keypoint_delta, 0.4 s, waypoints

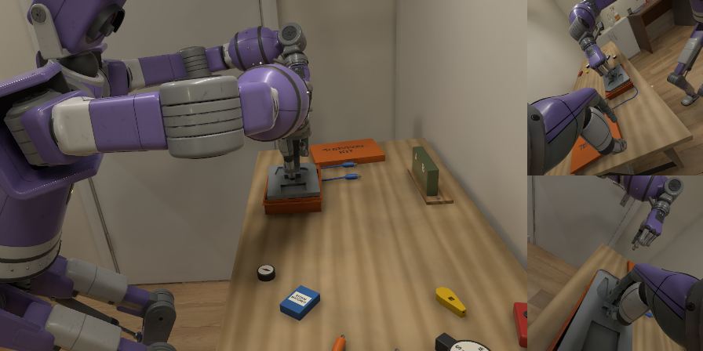R 19 394 887, -2 100 3, 14 -3 99, 5, tips 15 33 124, 25 51 125, 6 54 125, -11 43 56. L 50 359 1141, 0 100 0, -5 0 100, 22, tips 16 -21 125, 15 -72 126, 7 -43 74, -10 -40 66. Base. Camera 451, -5 41 91, 99 11 0

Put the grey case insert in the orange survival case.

R501504500499500503498500494t502521493i496492497m499491495r500500500 L501501500500499505501500496t500500500i500501500m500500500r500500499 B500500500
